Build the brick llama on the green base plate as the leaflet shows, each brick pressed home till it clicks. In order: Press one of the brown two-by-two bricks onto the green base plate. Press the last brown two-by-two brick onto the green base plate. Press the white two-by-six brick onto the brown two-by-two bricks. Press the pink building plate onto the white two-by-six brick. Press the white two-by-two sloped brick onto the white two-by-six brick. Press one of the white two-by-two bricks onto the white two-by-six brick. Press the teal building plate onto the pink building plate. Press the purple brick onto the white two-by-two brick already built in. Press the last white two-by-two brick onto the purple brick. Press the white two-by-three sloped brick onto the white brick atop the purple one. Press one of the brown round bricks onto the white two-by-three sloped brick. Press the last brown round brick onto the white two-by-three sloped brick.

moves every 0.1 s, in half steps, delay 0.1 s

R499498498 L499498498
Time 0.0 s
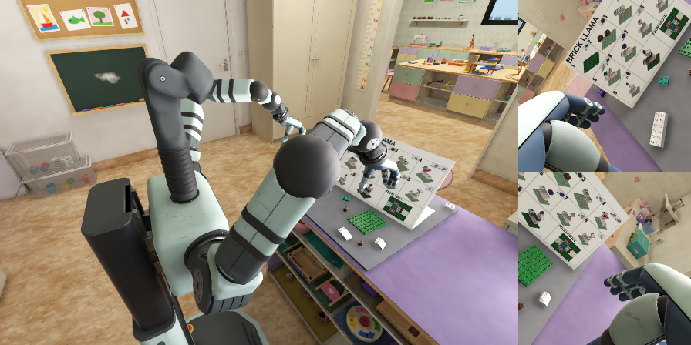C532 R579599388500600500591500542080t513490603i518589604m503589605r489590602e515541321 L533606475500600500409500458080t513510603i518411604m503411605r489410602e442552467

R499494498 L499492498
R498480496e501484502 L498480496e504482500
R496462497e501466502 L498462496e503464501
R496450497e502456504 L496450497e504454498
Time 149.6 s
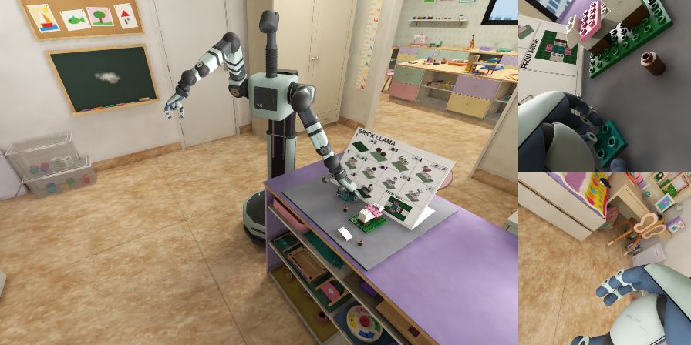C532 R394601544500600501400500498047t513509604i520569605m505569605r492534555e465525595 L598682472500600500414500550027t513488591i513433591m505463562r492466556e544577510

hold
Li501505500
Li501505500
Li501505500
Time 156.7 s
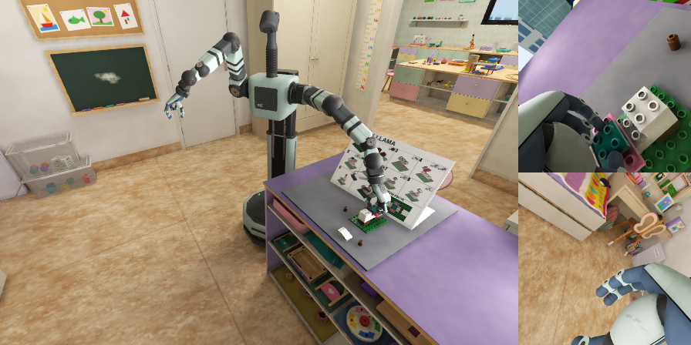C532 R394601544500600501400500498047t513509604i520569605m505569605r492534555e465525595 L614668438486599505451489586016t513481591i514441591m506462553r492464546e578581510

Lt500498500i500502500
Lt500501500i500499500
hold
Lt500501500
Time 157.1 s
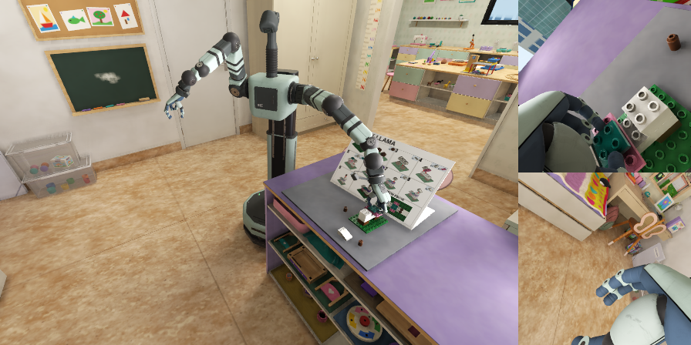C532 R394601544500600501400500498047t513509604i520569605m505569605r492534555e465525595 L614668438486599505451489586018t513482591i514441591m506462553r492464546e578581510

Lt500502500i500498500
Lt499504500i499496500
Lt499506500i499492500m500501503r500501503
Lt500504500i499492500m500501506r500501504
Li499493500m500501506r500501504
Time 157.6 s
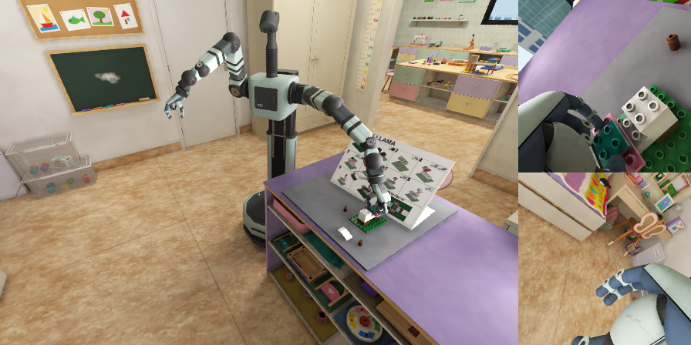C532 R394601544500600501400500498047t513509604i520569605m505569605r492534555e465525595 L614668438486599505451489586023t512486591i514437591m506463554r492464547e578581510

Li499495500m500500505r500501505
L499494503i499499500m500500504r500501504
L499488503i500502500r500501504
L497482504
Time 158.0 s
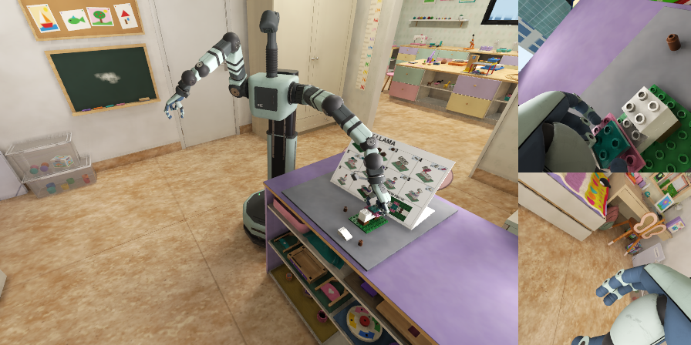C532 R394601544500600501400500498047t513509604i520569605m505569605r492534555e465525595 L614668438486599505451489586028t513488591i513430591m506464561r492466553e578581510

L498482505498500496500i500502500
L500486509495502485500
L501488511491504473500i500501500
L497492508494504478500
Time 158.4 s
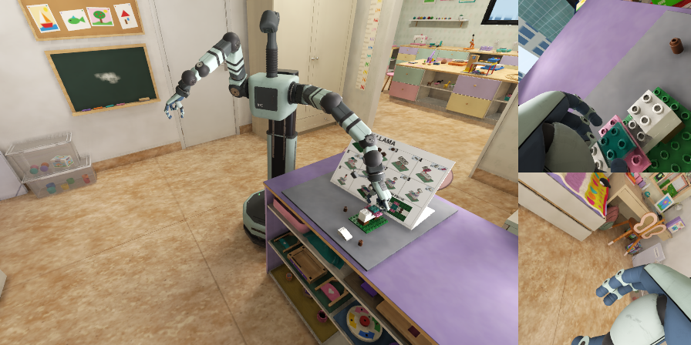C532 R394601544500600501400500498047t513509604i520569605m505569605r492534555e465525595 L614665439490599503451492587027t513488591i513433591m506464562r492466555e575578509

L498496505
L502498504499500498500
hold
hold
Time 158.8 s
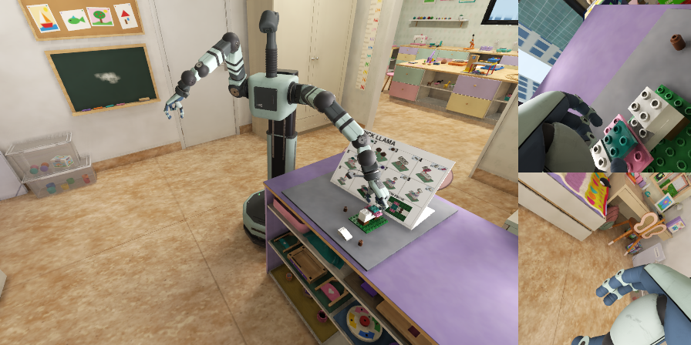C532 R394601544500600501400500498047t513509604i520569605m505569605r492534555e465525595 L614664439500600500452500588026t513488591i513433591m506464562r492466555e569577509

hold
hold
L497496504
L496496502
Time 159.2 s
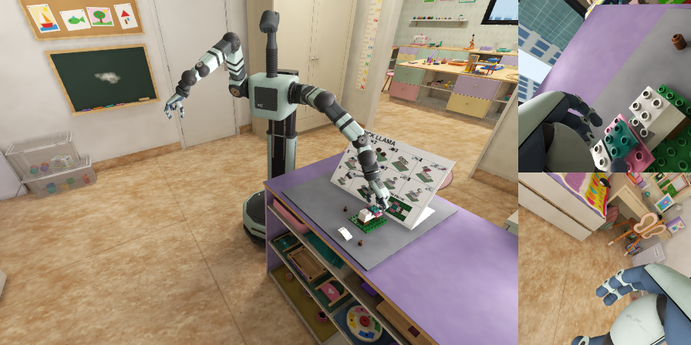C532 R394601544500600501400500498047t513509604i520569605m505569605r492534555e465525595 L614664439500600500452500588026t513488591i513433591m506464562r492466555e569577509

hold
hold
hold
Lt500497499i500503500
Lt501493499i501507500
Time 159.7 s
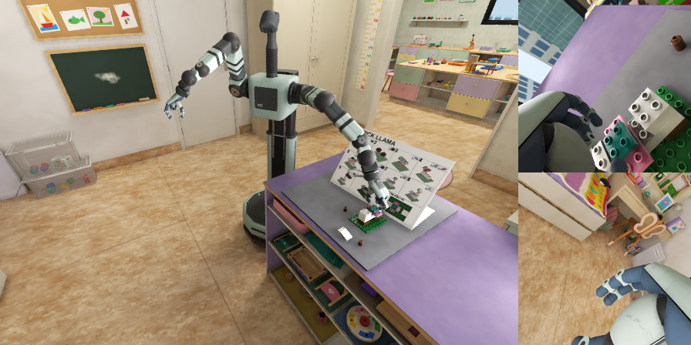C532 R394601544500600501400500498047t513509604i520569605m505569605r492534555e465525595 L614664439500600500452500588026t513488591i513433591m506464562r492466555e569576509

Lt501490500i501510501
Lt501491500i501511500
Lt501494500i501511500
Lt501496500i501505500
